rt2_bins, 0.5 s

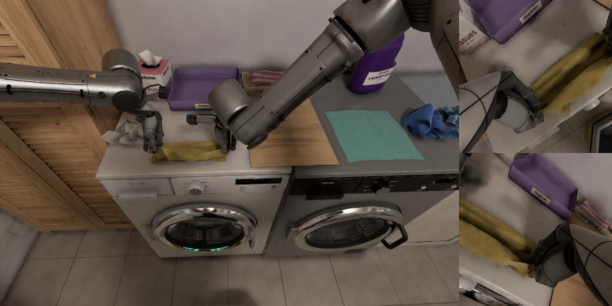R 586 17 46, -18 0 -98, 98 0 -18, 0, tips 18 48 132, 25 60 135, 6 59 134, -11 57 131. L 572 221 66, -52 0 -85, -85 0 52, 0, tips 18 -46 133, 25 -60 136, 6 -58 134, -11 -54 132. Base. Head 0 49. Camera 135 2 548, 66 0 -76, 0 -100 0

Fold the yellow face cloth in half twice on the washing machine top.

0 125 129 124 128 131 128 255 128 128 128 128 128 128 128 128 128 128 128 128 122 128 120 128 123 128 255 128 128 128 128 128 128 128 128 128 128 128 128 128 128 128 128 128
